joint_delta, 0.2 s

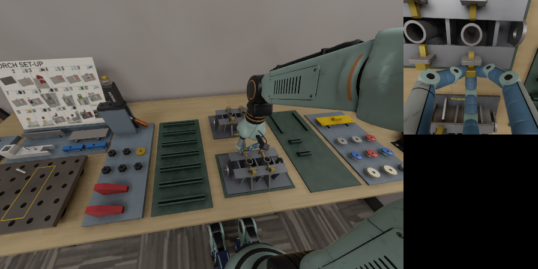R joints 2 -4 117 0 60 -63, 339 -13 88, -7 -1 -100, 48 88 -4, 6, tips 0 -14 146, 12 8 147, -4 3 145. Torso joints 146. Base. Camera 60 199 536, 64 -9 -77, -14 -99 0

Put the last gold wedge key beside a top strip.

R500500500500500500494t500499500i501501500m499501500 B500500500
